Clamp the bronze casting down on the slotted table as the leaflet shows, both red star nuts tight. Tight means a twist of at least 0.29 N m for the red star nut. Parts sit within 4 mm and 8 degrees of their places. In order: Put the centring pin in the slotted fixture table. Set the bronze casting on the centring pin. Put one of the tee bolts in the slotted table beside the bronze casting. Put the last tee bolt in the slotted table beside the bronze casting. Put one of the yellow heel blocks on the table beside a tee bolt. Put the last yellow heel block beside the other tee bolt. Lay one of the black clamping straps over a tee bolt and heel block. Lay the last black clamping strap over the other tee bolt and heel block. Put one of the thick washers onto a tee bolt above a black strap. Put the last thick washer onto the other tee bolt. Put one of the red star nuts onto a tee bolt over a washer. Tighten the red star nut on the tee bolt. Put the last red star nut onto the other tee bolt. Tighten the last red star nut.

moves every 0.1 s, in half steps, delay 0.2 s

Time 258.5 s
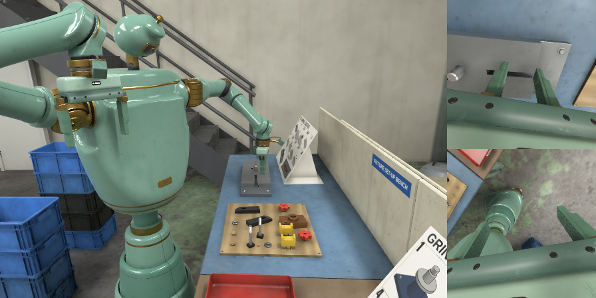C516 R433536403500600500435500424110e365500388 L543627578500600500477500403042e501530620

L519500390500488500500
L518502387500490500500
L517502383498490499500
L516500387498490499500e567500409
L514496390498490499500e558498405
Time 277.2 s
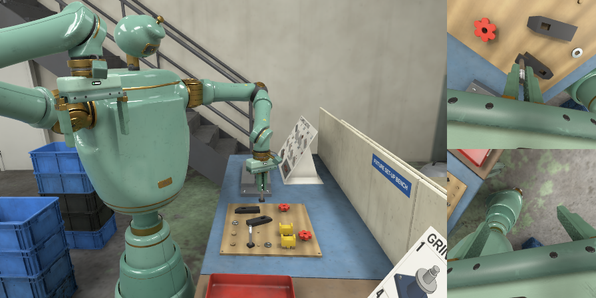C516 R433536403500600500435500424110e365500388 L533621521501600499409500458009e536534583

L512490610500468500500
L509490612500468500500
L507488613502466501500
L506490610503466499500e408494568
L506490608503468499500e408498558
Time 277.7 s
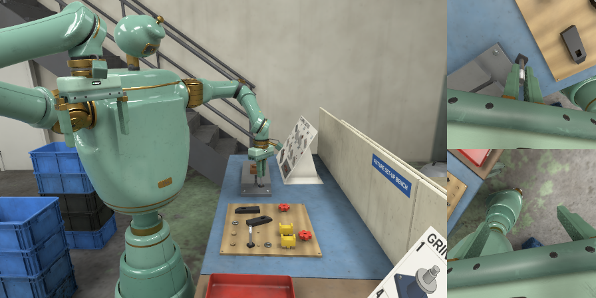C516 R433536403500600500435500424110e365500388 L536618550500600499426499433009e516531609

L506490608502468501500e411498548
L508492609500466500500e418494536
L508492609500466500500e423494529
L510486610502468501500e431494522
L511484608502468501500e442492516
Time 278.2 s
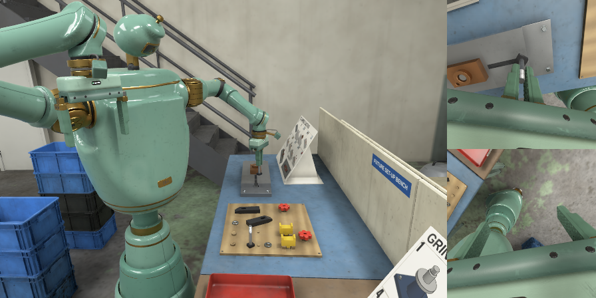C516 R433536403500600500435500424110e365500388 L537616579500600499450500414009e492529624

L509488612503468499500e451494511
L509490612501468498500e459496508
L507492613500466500500e467500505
L507490611500466500500e477502503
L506490610503468499500e484502502
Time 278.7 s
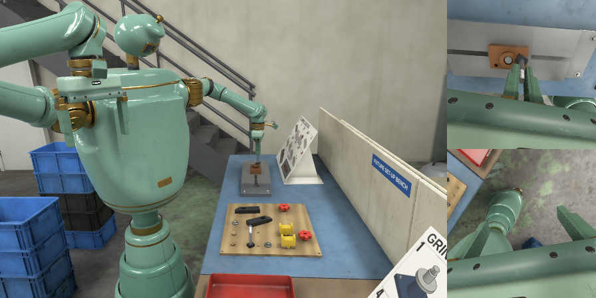C516 R433536403500600500435500424110e365500388 L539613609500600500477500403009e477528627

L506490610503468499500e493502501
L505492612502468501500e503506499
L506494610502468501500
L507494606503472499500
L507504593503480499500
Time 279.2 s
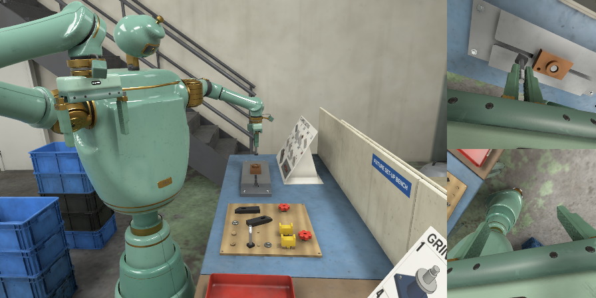C516 R433536403500600500435500424110e365500388 L540611638499600500508500400009e474529628

L504528574
L503544552
L503548528
L502546510
L502544501
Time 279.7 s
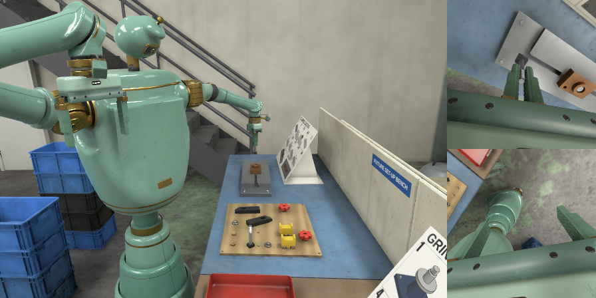C516 R433536403500600500435500424110e365501388 L541617658500600500520500402009e481535626

L501540498
L501534498
L500524500
hold
hold
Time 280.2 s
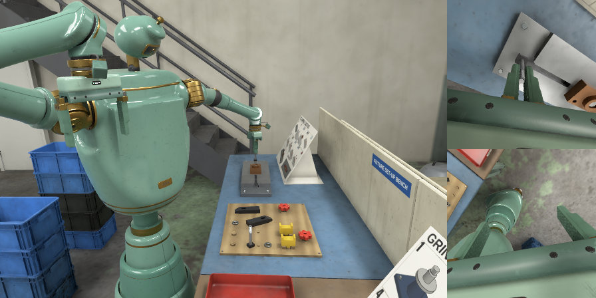C516 R433536403500600500435500424110e365501388 L541628659500600500519501402009e485542624

L498498499
hold
L500502500
L501508498
L500512496
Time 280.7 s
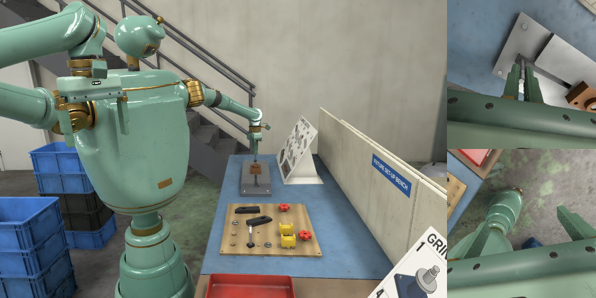C516 R433536403500600500435500424110e365501388 L541628659500600501519501402009e485542624

L498510490
L498506486
L497502483
L495500482e488502503
L496500480497500501500
